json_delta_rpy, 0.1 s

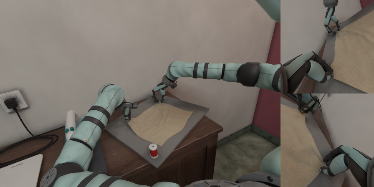R 722 -6 825, 0 1 -100, 71 70 0, 15, tips 12 26 105, 18 54 106, 3 52 105. L 645 199 841, 0 0 -100, -88 48 0, 0, tips 12 -30 103, 17 -37 104, 3 -39 104. Camera 85 315 1240, 85 -29 -44, -39 -91 -14

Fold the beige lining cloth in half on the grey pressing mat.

{"right": {"grip": 0.08, "thumb": {"thumb_x": 0.0, "thumb_y": 1.5, "thumb_z": 0.1}, "middle": {"middle_x": 0.0, "middle_y": -1.4, "middle_z": 0.1}}}
